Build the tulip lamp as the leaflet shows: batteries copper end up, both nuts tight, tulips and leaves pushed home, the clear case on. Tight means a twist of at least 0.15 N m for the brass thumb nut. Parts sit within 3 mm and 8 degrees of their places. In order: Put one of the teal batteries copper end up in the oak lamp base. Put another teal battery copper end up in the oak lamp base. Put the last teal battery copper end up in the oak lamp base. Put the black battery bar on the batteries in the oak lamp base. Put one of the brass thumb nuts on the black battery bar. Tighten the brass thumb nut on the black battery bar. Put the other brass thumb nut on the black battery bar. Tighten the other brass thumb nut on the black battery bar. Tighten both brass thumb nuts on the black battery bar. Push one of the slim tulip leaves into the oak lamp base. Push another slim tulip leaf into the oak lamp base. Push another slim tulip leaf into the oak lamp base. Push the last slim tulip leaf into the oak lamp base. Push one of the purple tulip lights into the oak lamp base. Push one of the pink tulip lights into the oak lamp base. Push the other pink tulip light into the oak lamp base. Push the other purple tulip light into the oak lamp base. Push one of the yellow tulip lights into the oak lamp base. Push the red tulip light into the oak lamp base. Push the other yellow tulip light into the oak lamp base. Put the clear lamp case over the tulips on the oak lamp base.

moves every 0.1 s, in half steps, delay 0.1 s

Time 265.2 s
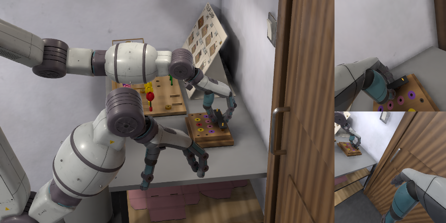C530 R494705528500600500590499543119t521487652i530630654m506630655e399734524 L536753680507600500402507483019t522461653i534422655m509420654e392692683

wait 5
L498502500t502491498i499505499m500504499
Lt500498500i500501500m500501500
Lt500501500i500499500m500499500
L500498500
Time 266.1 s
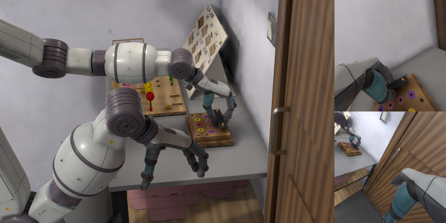C530 R494705528500600501590499543119t521487652i530630654m506630655e399734524 L536753680507600500402507483021t521462653i534421655m509419654e392692683

L500488500t500501500i500499500m500499500
L500474502t500501500
L495458506500504500500t500504500i500497500m500497500
L487448511500508500500t500508500i500492499m500492500
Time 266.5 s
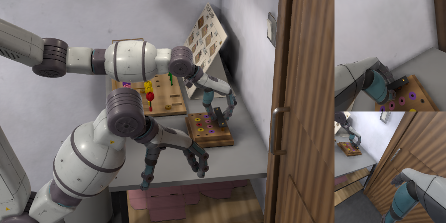C530 R494705528500600501590499543119t521487652i530630654m506630655e399734524 L535748681507600500402507484024t521463653i534419655m509418654e392690684

L470448525500512502500t500509500i500492499m500492500
L452456542500516502500m500495500
L430470560500522504500m500499500
L415482573500526504500m500501500
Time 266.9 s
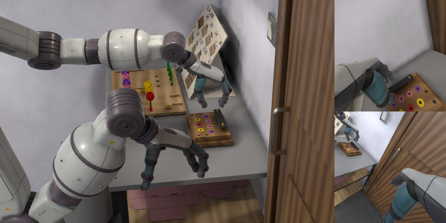C530 R494705528500600501590499543119t521487652i530630654m506630655e399734525 L526739688506600501400506495040t521472653i534412654m509410654e383687694

L408494582500530504500
L406504582500532504500m500501500
L404516582497534506500
L406526580499532506500
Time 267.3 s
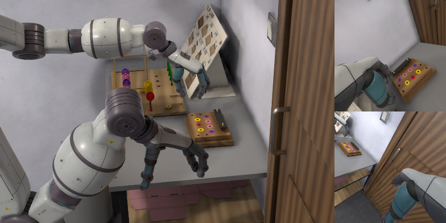C530 R493705528500600501590499543119t521487652i530630654m506630655e399734525 L506739705503600500402503518040t521472653i534412654m509411654e367683706

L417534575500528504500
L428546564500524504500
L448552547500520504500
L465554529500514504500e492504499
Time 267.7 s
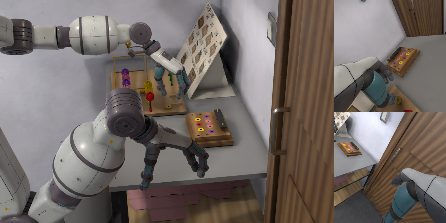C530 R493705528500600501590499543119t521487652i530630654m506630655e399734525 L491747718501600500406501535040t521472653i534412654m509412654e357682710

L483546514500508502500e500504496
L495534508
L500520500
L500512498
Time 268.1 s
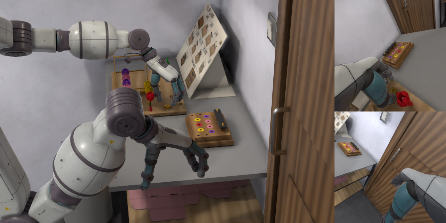C530 R494705528500600500590499543119t521487652i530630654m506630655e399734524 L489755720501600500408500539040t521472653i534412654m509412654e358683709

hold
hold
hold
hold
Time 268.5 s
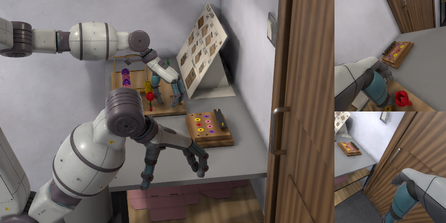C530 R494705528500600501590499543119t521487652i530630654m506630655e399734524 L489755720501600500408500539040t521472653i534412654m509412654e358684709

L498498502500496500500
L499494506500488500500
L499490510500480500500
L501490510500474500500
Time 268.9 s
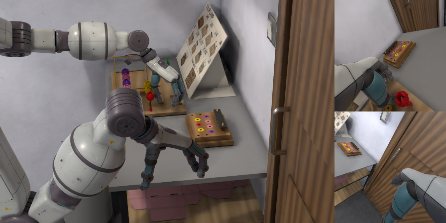C530 R494705528500600501590499543119t521487652i530630654m506630655e399734524 L489754721500600500405500531040t521472653i534412654m509412654e356683709

L505490514500466500500
L509490515500458500500
L511490517500452500500
L511490517500448500500
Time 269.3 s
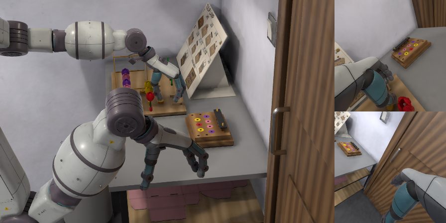C530 R494705528500600501590499543119t521487652i530630654m506630655e399734525 L490752724500600500400500502040t521472653i534412654m509412654e354683710

L510490519500446500500
L510490519502444500500
L509492517502444500500
L507492517502444500500
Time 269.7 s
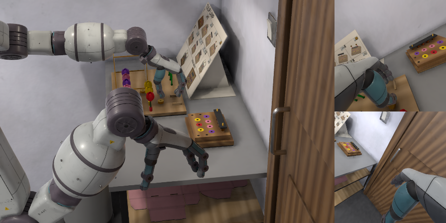C530 R494705528500600501590499543119t521487652i530630654m506630655e399734524 L492750728499600499407499463040t521472653i534412654m509412654e354687707

L499492516502444500500e512520483
L491494513502444500500e510520483
L483500507502444500500e508524479
L480502498502444500500e512526475
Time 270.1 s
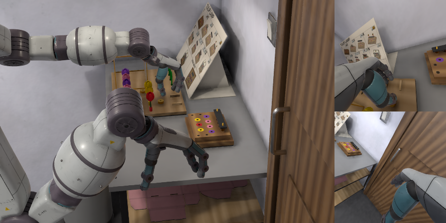C530 R494705528500600501590499543119t521487652i530630654m506630655e399734524 L491749731500600499429500429040t521472653i534411654m509412654e356691704

L476504496502444502500
L478506494502444502500
L478510494502448502500
L481514492500454502500
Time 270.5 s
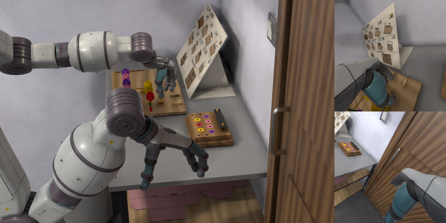C530 R494705528500600500590499543119t521487652i530630654m506630655e399734524 L486750730501600500462500407040t521472653i534411654m509412654e359697698

L484514495500462504500
L490514495502470504500
L494516497502480502500
L498518498500488502500
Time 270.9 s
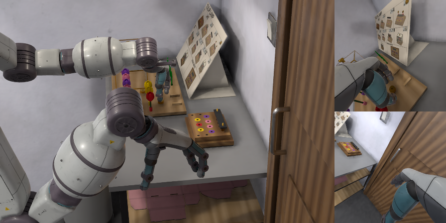C530 R494705528500600500590499543119t521487652i530630654m506630655e399734524 L484753729500600500484500401040t521472653i534412654m509412654e363700693

L498514500500494502500e508498499
L500508500
hold
hold
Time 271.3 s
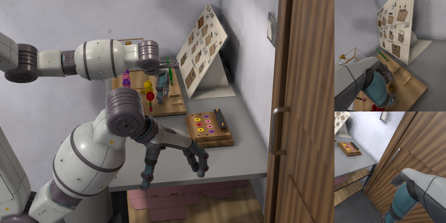C530 R494705528500600500590499543119t521487652i530630654m506630655e399734524 L483755729500600500486500401040t521472653i534411654m509412654e364700693

hold
L498492502
L497482506
L495472510
L493470511
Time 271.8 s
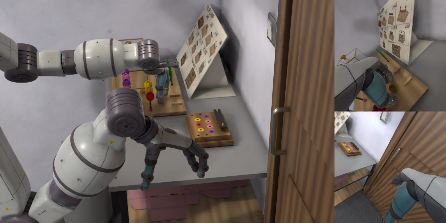C530 R494705528500600501590499543119t521487652i530630654m506630655e399734524 L483753730500600500486500401040t521472653i534411654m509412654e363699694

L495490508
L498514504500500500500
L500526500
L500522502
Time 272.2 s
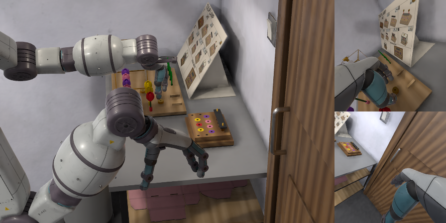C530 R493705528500600500590499543119t521487652i530630654m506630655e399734524 L482752731500600500486500401040t521472653i534411654m509412654e363699694

L500514500
L500508500
L500502500
hold
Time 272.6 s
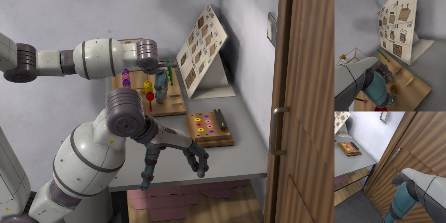C530 R494705528500600501590499543119t521487652i530630654m506630655e399734524 L482755731500600500486500401040t521472653i534411654m509412654e363700693

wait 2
L500502500t500497500i500502500m500503500
L500506500t500496500i500504500m500505500
L500512500m500504500
L500512500t500499500i499500500m500501500
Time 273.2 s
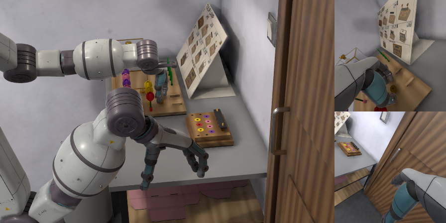C530 R494705528500600501590499543119t521487652i530630654m506630655e399734524 L482756731500600500486500401035t521469653i534414654m509415654e363700693

L500512500t501494499i499502500m500502499
L500512500t500501500i500499500m500499500
L500512500t500496500i500502500m500502500
L500510500t500502501i500500501m500500501
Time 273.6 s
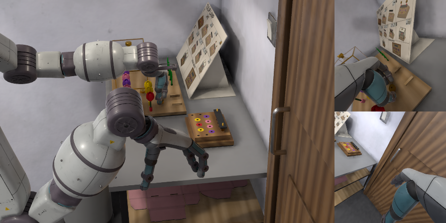C530 R494705528500600501590499543119t521487652i530630654m506630655e399734524 L482758731500600500486500401031t522467653i533415654m509416654e363701692

L500506500t500498500i500501500m500501500
L500506500t500502500m500499500
L500506500
L500508498
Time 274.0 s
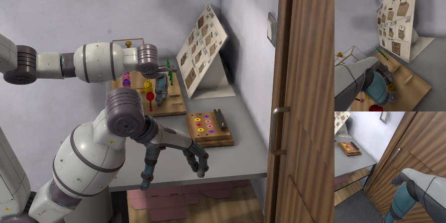C530 R494705528500600501590499543119t521487652i530630654m506630655e399734524 L482760731500600500486500401030t521467653i533416654m509416654e363701692

L500506498
L500500500
hold
hold
hold
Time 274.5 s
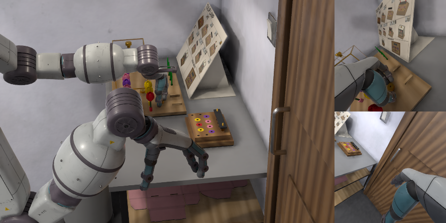C530 R494705528500600501590499543119t521487652i530630654m506630655e399734524 L482760731500600500486500401031t521468653i533416654m509416654e363701692

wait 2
L500500500502498498500t500499500i500501500m500502500
L500498500t500496500i500504500m500505500
hold
L500498500t500496500i500504500m500505500
